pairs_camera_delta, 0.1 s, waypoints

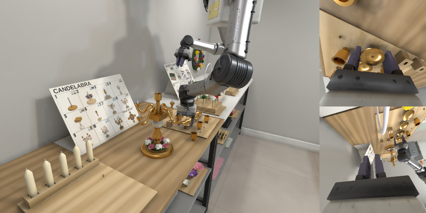R 134 -290 1303, -31 93 -18, 85 19 -48, 15. L 138 88 1016, -2 94 34, -97 -10 22, 57. Base. Camera 473, 2 -94 -34

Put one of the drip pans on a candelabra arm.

R: position x=+0 y=+0 z=+0 rotation rx=-0.4 ry=+0.2 rz=-0.2 | L: position x=+0 y=-67 z=-30 rotation rx=+0.4 ry=-0.1 rz=+0.1 grip=-5 | base forward=+0 left=+0 turn_left=+0.0
